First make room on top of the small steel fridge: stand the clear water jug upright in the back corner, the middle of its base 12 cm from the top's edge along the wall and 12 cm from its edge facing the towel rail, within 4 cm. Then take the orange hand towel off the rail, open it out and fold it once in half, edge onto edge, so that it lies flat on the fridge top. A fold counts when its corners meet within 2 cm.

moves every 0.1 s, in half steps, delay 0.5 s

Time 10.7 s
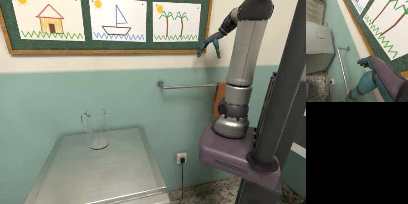C521 R582519497500600500414500551096t515488623i521606624m504606625r487607622l472604602e584475402

hold
Rt500499499i500502499
Rt500492497i500509496m500505498r500503499
Rt499485492i500517490m500514492r500509495l499505497
Rt500480487i500523484m500517488r500516490l499511492
Rt501483487m500515488r500517488l498518484
Rt499490491i500510490m500509492l499514487
Rt500495495i500504495m500508494r500507494
Rt500498497r500506495l499504495
Rt501500500i500498501m500501500r500502498l500501499
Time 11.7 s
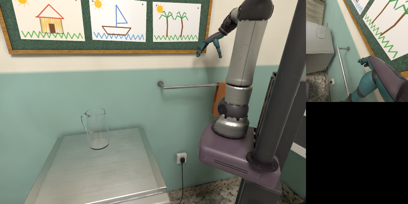C521 R582519497500600500414500551096t515474616i521620618m504618619r487615617l471609599e584475402

R490502497500502500500t500505505i500495504m500495504r500496503l501497503
R473508492500506500500t500505505
R444518482500512500500t500505505i500496504m500495504
R413526471502518500500t500502501i500499500m500499500
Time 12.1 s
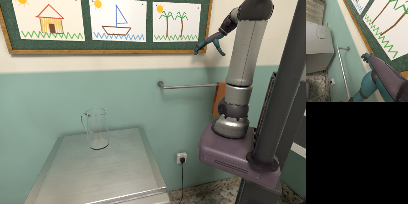C521 R582519497500600500414500550096t515464607i521629607m504629609r487628607l470623586e584475402

R390534464502524500500t500509505i500496502m500498501
R376538460504526501500t500501500i500498501m500499500
R371540459504528503500t500505502i500495503m500497501
R369540459504528503500t500496498i500501501m500500501
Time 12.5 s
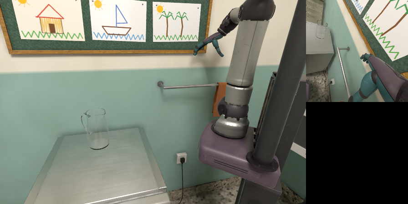C521 R578520496500600500415500553096t515469612i521625611m504625613r487625610l471620589e585475399

R369540459502528502500t500500501i500501499
R369540459502526502500t500505503i500499500m500499500
R369540459502526502500t500498499i500501500m500501500
R369540459504528503500i500501500m500501500
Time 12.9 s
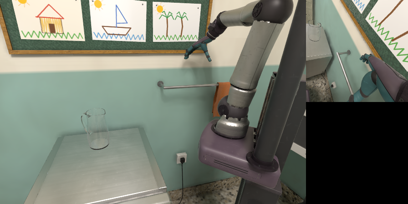C521 R559526490500600501423500564096t515473614i521621613m504623614r487624610l471620589e592477388

R369542459504528503500
R368540461502528502500
R368540461502528502500
R368540461502528502500
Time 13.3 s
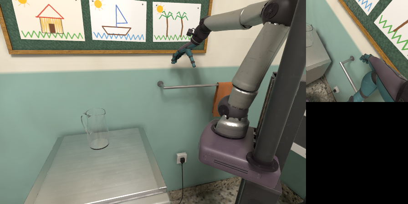C521 R538532484500600501434499575096t515475616i521621614m504622614r487624610l471620589e594478384

R369540459502528502500
R369542459502528502500
R368540461503528505500
R368540461503528505500
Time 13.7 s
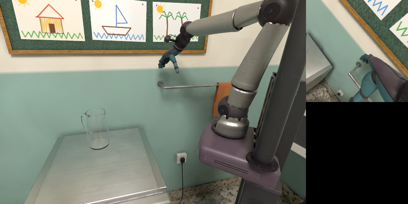C521 R516539478500600503447498585096t515471613i521622613m504624614r487624610l471620589e591477388

R368540461503530505500
R369540459504530503500
R371540459502528502500
R371540459502528502500
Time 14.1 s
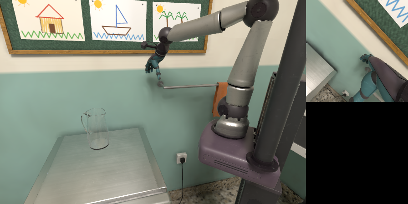C521 R495546471501600504461497592096t515470613i521622613m504624614r487624610l471620589e584475403

R371542459502528502500e354562562
R371542459504528503500e351574541
R374544460502526502500
R378544460502524502500
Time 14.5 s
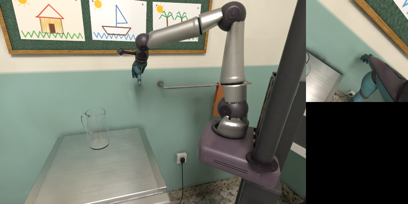C521 R473553465500600505476495597096t515470613i521622613m504624614r487624610l471620589e567479422

R386548463502518502500
R396554467502512500500
R403558470
R411560471
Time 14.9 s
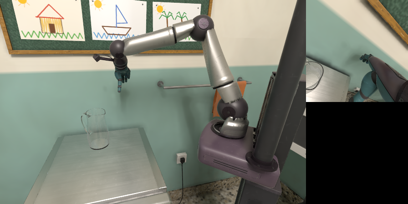C521 R451559459500600506492494599096t515470613i521622613m504624614r487624610l471620589e543489431

R425554477
R440544481
R463528489
hold
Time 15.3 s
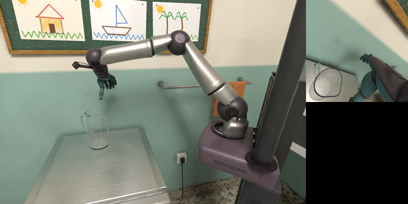C521 R433568453501600507500493600096t515470613i521622613m504624614r487624610l471620589e523504428

hold
R500500500
hold
R502498500
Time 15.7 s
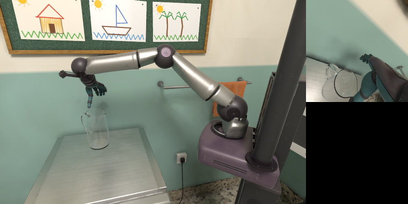C521 R421576450501600507501493600096t515470613i521622613m504624614r487624610l471620589e512515424

R504500501
R504514503
R503530505
R501550504e490520513
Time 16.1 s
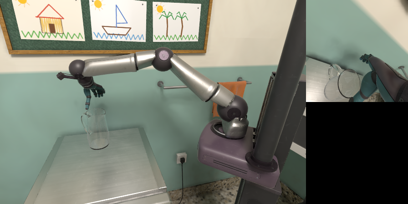C521 R420576450501600507500493600096t515470613i521622613m504624614r487624610l471620589e511517424

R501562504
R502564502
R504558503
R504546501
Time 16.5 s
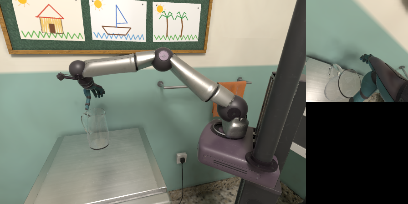C521 R420578450501600507500493600096t515470613i521622613m504624614r487624610l471620589e511517424

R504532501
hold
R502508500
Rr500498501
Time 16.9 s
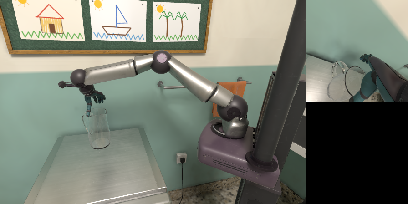C521 R420589450501600507500493600096t515470613i521622613m504624614r487624610l471620589e510520426

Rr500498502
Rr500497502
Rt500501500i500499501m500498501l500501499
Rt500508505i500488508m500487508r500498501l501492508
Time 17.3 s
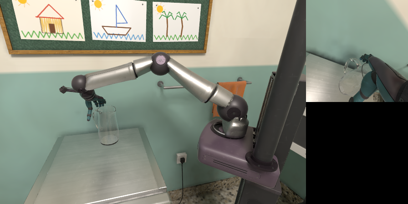C521 R420592450500600508500492600096t515470613i521622613m504624614r488626609l471620589e509521426

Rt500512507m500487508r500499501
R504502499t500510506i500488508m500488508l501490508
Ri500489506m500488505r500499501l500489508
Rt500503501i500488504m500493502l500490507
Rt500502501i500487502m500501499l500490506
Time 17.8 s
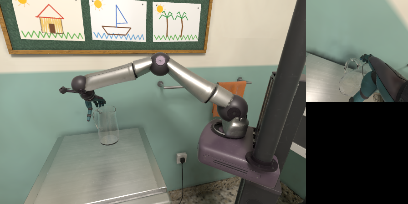C521 R420593450501600508500492600096t515471613i521622614m504623615r488626609l471620589e509522426

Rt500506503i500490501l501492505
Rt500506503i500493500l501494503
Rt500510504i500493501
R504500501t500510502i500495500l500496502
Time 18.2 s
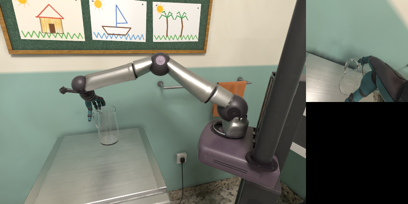C521 R420592451501600508500492600096t515482620i521607624m504610624r488627609l472607600e509522426

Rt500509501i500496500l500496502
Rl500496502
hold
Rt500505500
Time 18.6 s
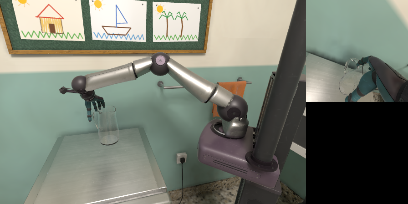C521 R420593450501600508500492600096t515488623i521594625m504612622r488628608l473597606e509522426

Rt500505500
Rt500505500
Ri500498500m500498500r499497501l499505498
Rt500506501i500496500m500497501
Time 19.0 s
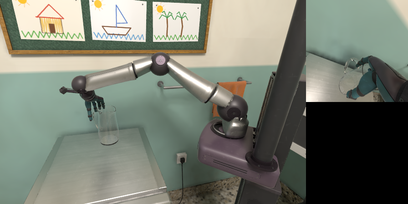C521 R420593450501600508500492600088t515498624i521589625m504612622r488628608l473592608e509522426

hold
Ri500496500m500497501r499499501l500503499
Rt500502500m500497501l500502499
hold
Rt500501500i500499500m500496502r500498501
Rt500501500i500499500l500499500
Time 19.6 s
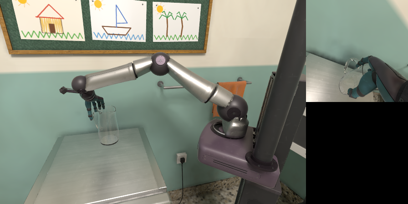C521 R420593450501600508500492600079t515505625i521586625m504611622r488627608l472593608e509522426

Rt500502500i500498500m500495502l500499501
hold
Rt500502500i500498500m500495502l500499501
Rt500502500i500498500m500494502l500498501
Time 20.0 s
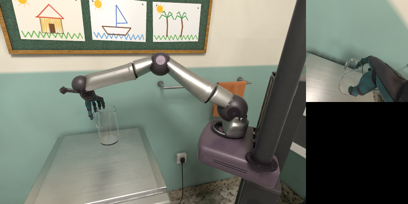C521 R420593450501600508500492600074t515509625i521583625m504611623r488627608l472595607e509522426

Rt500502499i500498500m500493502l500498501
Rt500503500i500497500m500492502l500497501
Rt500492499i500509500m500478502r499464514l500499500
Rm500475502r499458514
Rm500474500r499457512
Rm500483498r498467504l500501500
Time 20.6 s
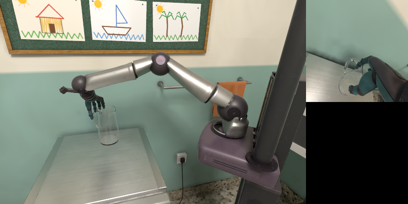C521 R420592451500600508500492600068t515512625i521580625m504610624r488627608l472592608e509521426

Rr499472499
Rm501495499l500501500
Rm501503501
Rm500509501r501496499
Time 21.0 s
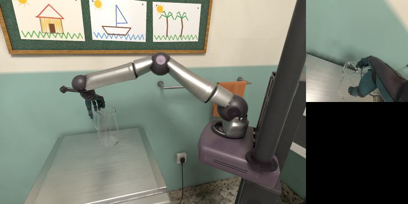C521 R420591451500600509500491600067t515506624i521588625m503587625r488596621l472591608e509521426

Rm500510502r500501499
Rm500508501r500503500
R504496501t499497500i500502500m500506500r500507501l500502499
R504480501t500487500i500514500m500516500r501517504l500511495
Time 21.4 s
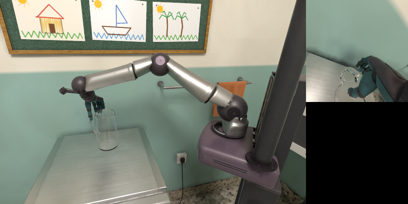C521 R420593450501600507500493600064t516505624i521589625m504578624r487571621l472592608e509522426

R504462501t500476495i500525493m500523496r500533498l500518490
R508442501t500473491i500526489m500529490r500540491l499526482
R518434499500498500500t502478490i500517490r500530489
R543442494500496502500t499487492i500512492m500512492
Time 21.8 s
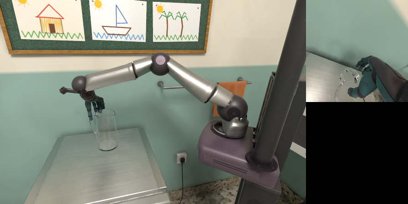C521 R420593450501600507500493600070t515504624i521590625m504589625r487574621l472592608e509521426

R570460490500492500500m500505497r500509495e560426521
R582474490500492500500t499498498e568424522
R580482489500492500500l499503497e564434517
R558490490500494500500
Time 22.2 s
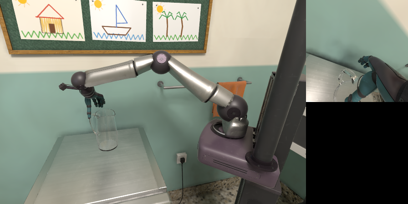C521 R421586450500600507500493600096t516476617i521617617m504619617r488615616l472614595e511518426

R533494495
hold
hold
hold
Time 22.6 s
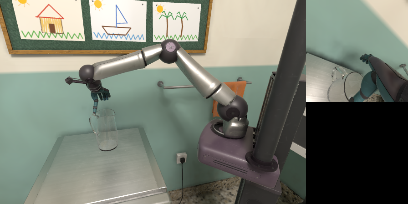C521 R432580448500600507496493600096t515470613i521623613m504624614r488624611l472617592e521506428

hold
hold
hold
R504496501
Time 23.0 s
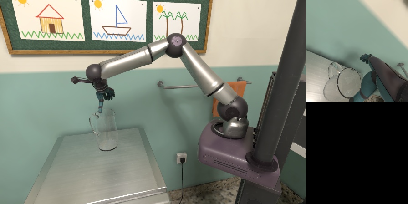C521 R436580448500600507494493600096t515470613i521623613m504624614r488624611l471618591e524503429

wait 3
R498516502
R494534501
R492552501
R494560499
R498554500
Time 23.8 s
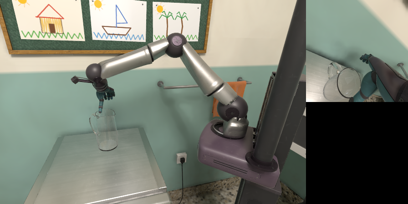C521 R436580447500600507494493600096t515470613i521623613m504624614r488624611l471618591e524503429

R502544500
R502526500
hold
R504504501
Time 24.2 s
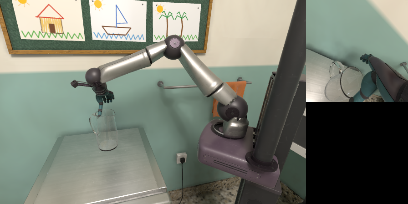C521 R434587447500600507494493600096t515470613i521623613m504624614r488624611l471618591e521506429

hold
hold
hold
Rt500507504i500488508m500488508r500487509l500488510
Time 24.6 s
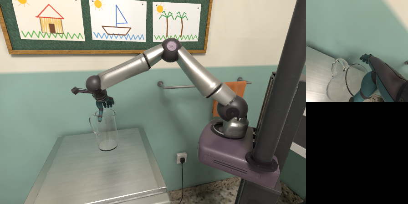C521 R434592447500600507494493600096t515470613i521623613m504624614r488624611l471618591e520508429

Rt500512507
Ri500488508m500487508r500487508l501488509
Rt500507504i500489506m500487505r500486504l501488507
Rt500497499i500490505m500488503r500487502l501490506
Rt500490494i500489504m500489502r500490501l500493504
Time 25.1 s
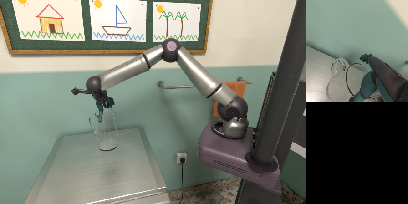C521 R434593447500600507494493600096t515470613i521623613m504623615r488624611l471618591e520508429

Ri500490501m500487500r500487500
Ri500487500m500489500r500494500l500496502
Rt500511505i500498501m500501500r500498500l500499500
Rt500523509i500496502m500499500
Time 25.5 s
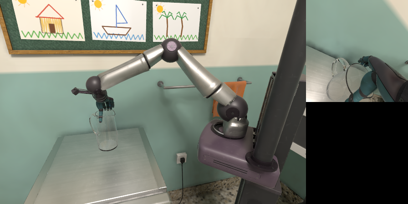C521 R434593447500600507494493600096t515481620i521608623m504606624r488605621l472602604e520508429

Rt501534511i500490503m500496501
Rt501530508i500480502m500490500
Rt501527506i500479503r500497501
Rt501529504i499475500m500485499r500494501l499500500
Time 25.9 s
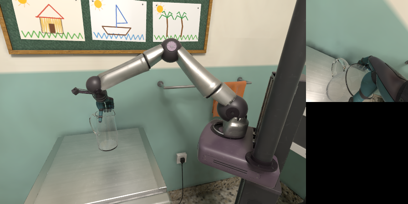C521 R434593448500600507494493600096t515471613i520593625m504595625r488593621l472595607e520508429

Rt501527503i499474500m500483499r500496501
Rt500526503r500497500
hold
hold
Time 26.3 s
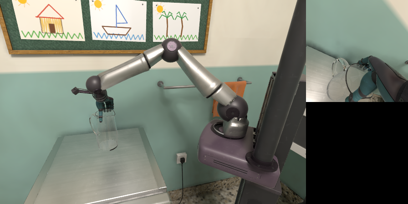C521 R434592447500600507494493600094t514488622i521597626m504597626r488595621l473592608e520508429

R506492503t499525503r500497500
R507480505
R515462508502498500500e519482507
R523446511502494500500t498524502r501496500
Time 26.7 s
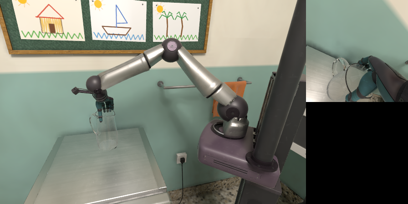C521 R434592447500600506494494600092t516489623i521595626m504597626r487594622l473590609e520508429

R536448517500482502500
R547458523500470500500t497523502m501483499
R555472526500460500500
R560480529500456500500
R562486529500454500500
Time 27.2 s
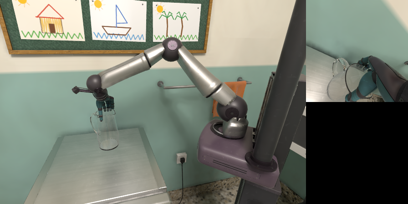C521 R436589448500600507493493600092t516489623i521595626m504597626r487594622l473590609e522505430

R564490529500454500500
R565490528500454500500e585458516
R565492528500454500500
R561498527500460500500
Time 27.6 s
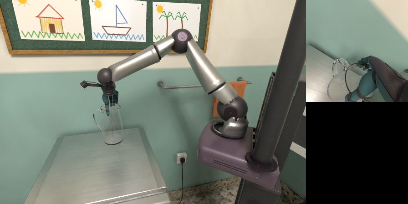C521 R443584452499600507474493596092t516489623i521595626m504597626r488594621l473590609e534496433

R557506524500466500500
R544512518
R533514513
R519510507500496502500
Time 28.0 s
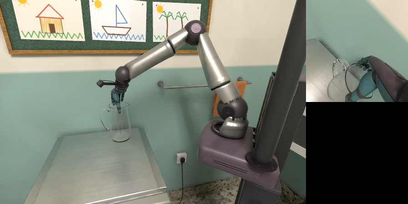C521 R453584457497600506450493586092t516489623i521595626m504597626r488594621l472591609e548489435

hold
hold
hold
hold
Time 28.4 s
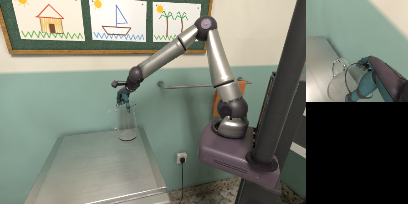C521 R461586460496600506438493578092t516489623i521595626m504597626r488594621l472591609e555486435

R504498501
R502502500
R502508500
R502512500
